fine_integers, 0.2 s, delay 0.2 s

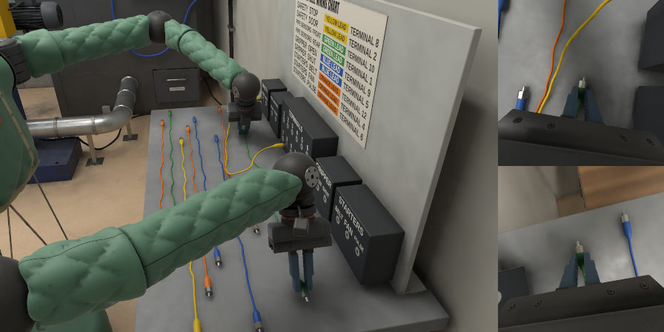R 863 -453 32, 4 -42 -91, -99 -10 0, 13. L 803 269 18, -2 42 -91, 100 4 0, 13. Base. Camera 715 -967 600, 7 86 -51, 100 -9 0
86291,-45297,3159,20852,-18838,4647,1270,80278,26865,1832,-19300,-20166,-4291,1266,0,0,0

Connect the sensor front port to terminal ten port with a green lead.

85737,-40638,9296,23658,-15886,5287,43,80041,26285,4137,-21985,-17747,-4947,0,6,2,-2
